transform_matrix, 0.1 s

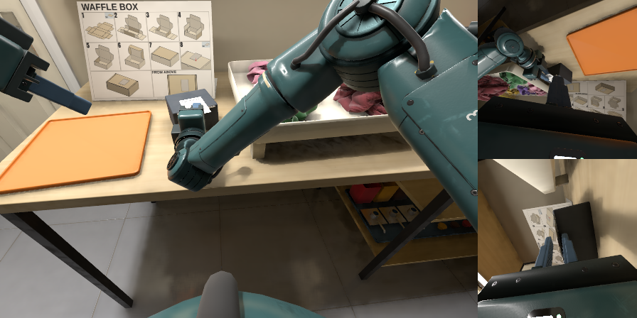R 584 63 77, 100 2 -3, -3 -1 -100, 19. L 408 206 194, 52 -33 -79, 53 85 0, 0. Base. Head -4 42. Camera 113 -6 339, 74 -5 -67, -7 -100 0
right matrix: 0.017 -0.027 0.999 0.584 -1.000 -0.006 0.017 0.063 0.006 -1.000 -0.027 0.077; gripper: 0.019
left matrix: -0.668 0.534 0.518 0.408 0.423 0.845 -0.327 0.206 -0.612 0.000 -0.791 0.194; gripper: 0.000
base: 0.000 0.000 0.000
head: -0.071 0.732

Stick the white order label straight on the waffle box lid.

right matrix: 0.019 -0.026 0.999 0.584 -1.000 -0.006 0.019 0.063 0.005 -1.000 -0.027 0.077; gripper: 0.016
left matrix: -0.668 0.534 0.518 0.408 0.422 0.845 -0.327 0.206 -0.612 0.000 -0.791 0.194
